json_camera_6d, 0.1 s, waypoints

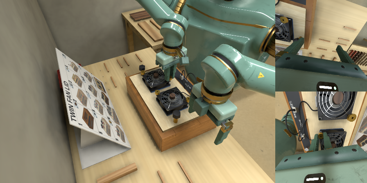R 129 -61 745, 6 70 72, -83 43 -35, 17. L 194 93 534, 6 70 71, 40 64 -66, 110. Base. Camera 660, -6 -70 -71
{"right": {"position": [0.129, -0.061, 0.745], "rotation": [0.548, 0.577, -0.605, -0.835, 0.426, -0.349], "gripper": 0.017}, "left": {"position": [0.194, 0.093, 0.534], "rotation": [0.915, -0.326, 0.239, 0.399, 0.635, -0.662], "gripper": 0.110}, "base": [0.000, 0.000, 0.000]}

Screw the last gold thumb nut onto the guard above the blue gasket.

{"right": {"position": [0.133, -0.060, 0.743], "rotation": [-0.122, 0.714, -0.689, -0.990, -0.041, 0.133], "gripper": 0.000}, "left": {"position": [0.195, 0.095, 0.534], "rotation": [0.918, -0.321, 0.234, 0.392, 0.637, -0.664], "gripper": 0.110}, "base": [0.000, 0.000, 0.000]}
